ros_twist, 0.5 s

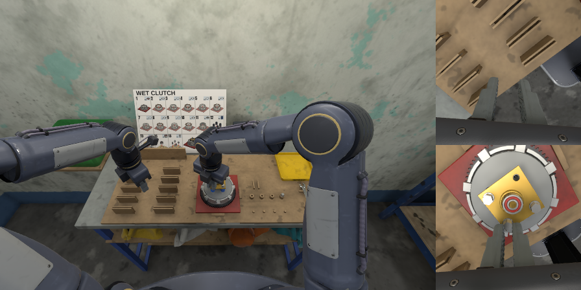R 441 16 113, 0 0 -100, -50 -86 0, 9. L 413 246 163, 0 0 -100, -71 -70 0, 24. Base. Camera 54 0 723, 70 -1 -72, -1 -100 0

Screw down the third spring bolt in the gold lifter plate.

right_twist: {linear: {x: 0.013, y: 0.004, z: 0.000}, angular: {x: 0.01, y: 0.01, z: -2.11}}
right_gripper: {position: 0.000}
left_twist: {linear: {x: 0.000, y: 0.001, z: 0.000}, angular: {x: 0.00, y: 0.00, z: 0.00}}
left_gripper: {position: 0.024}
cmd_vel: {linear: {x: 0.000, y: 0.000}, angular: {z: 0.000}}
